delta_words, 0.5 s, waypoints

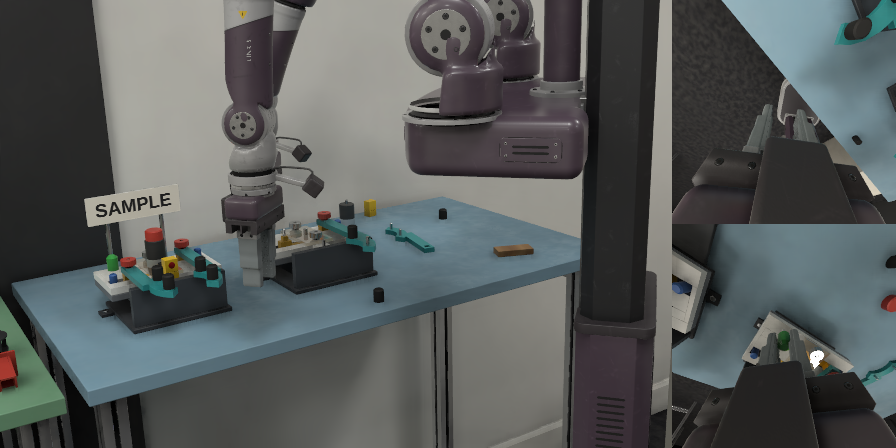R -154 428 1561, -1 100 1, 26 0 97, 18. L -131 407 1192, -1 100 1, 35 -1 94, 33. Base. Camera 527, -1 27 96, 100 5 0

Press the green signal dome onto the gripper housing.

R down 10 tipright 1 close 18 L right 0 B500500500
